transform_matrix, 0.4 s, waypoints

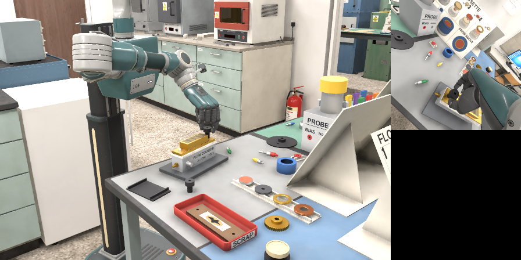R 450 -66 113, 0 0 -100, 100 -9 0, 16, tips 16 26 125, 15 69 125, 6 45 70, -9 41 62, -22 40 56. Base. Camera 1084 -1032 524, -54 77 -34, 82 57 -2
matrix: 0.095 0.995 0.001 0.450 0.995 -0.095 0.000 -0.066 0.000 0.001 -1.000 0.113; gripper: 0.016; thumb: 0.016 0.026 0.125; index: 0.015 0.069 0.125; middle: 0.006 0.045 0.070; ring: -0.009 0.041 0.062; little: -0.022 0.040 0.056
base: 0.000 0.000 0.000

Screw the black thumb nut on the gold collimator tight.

matrix: 0.095 0.995 0.000 0.450 0.995 -0.095 0.000 -0.066 0.000 0.000 -1.000 0.112; gripper: 0.007; thumb: -0.002 0.033 0.124; index: 0.033 0.063 0.125; middle: 0.006 0.044 0.069; ring: -0.010 0.041 0.062; little: -0.021 0.041 0.055
